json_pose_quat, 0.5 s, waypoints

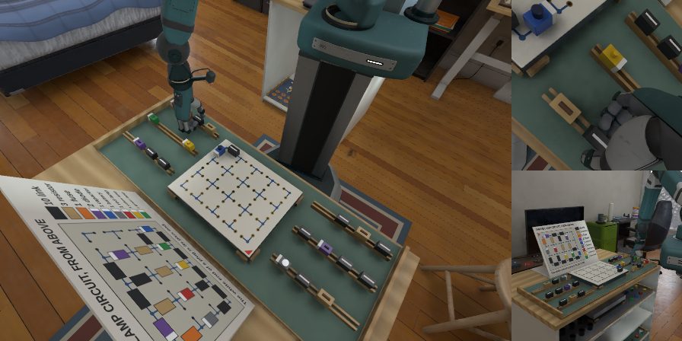R 324 -315 41, -59 13 -80, 78 -17 -60, 17, tips 15 42 123, 23 73 99, 5 76 104. Base. Camera 785 68 599, -53 -20 -83, -43 90 5
{"arm": {"position": [0.324, -0.315, 0.041], "rotation": [0.248, -0.740, -0.593, 0.198], "gripper": 0.017, "thumb": [0.015, 0.042, 0.123], "index": [0.023, 0.073, 0.099], "middle": [0.005, 0.076, 0.104]}, "base": [0.000, 0.000, 0.000]}

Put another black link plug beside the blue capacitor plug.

{"arm": {"position": [0.324, -0.315, 0.042], "gripper": 0.000, "thumb": [0.019, 0.055, 0.118]}}
